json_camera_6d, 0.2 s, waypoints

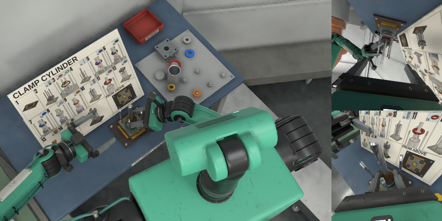R -120 29 1491, -84 16 53, 10 -90 42, 37. L -217 61 1397, 72 -50 49, -67 -68 29, 110. Base. Camera 1436, 4 -42 -91
{"right": {"position": [-0.120, 0.029, 1.491], "rotation": [-0.540, -0.407, -0.737, 0.098, -0.900, 0.425], "gripper": 0.037}, "left": {"position": [-0.217, 0.061, 1.397], "rotation": [-0.189, 0.539, 0.821, -0.673, -0.680, 0.291], "gripper": 0.110}, "base": [0.000, 0.000, 0.000]}

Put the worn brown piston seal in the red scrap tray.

{"right": {"position": [-0.119, 0.028, 1.488], "rotation": [-0.542, -0.403, -0.737, 0.099, -0.902, 0.420], "gripper": 0.034}, "left": {"position": [-0.217, 0.060, 1.396], "rotation": [-0.190, 0.544, 0.817, -0.676, -0.676, 0.293], "gripper": 0.110}, "base": [0.000, 0.001, 0.000]}
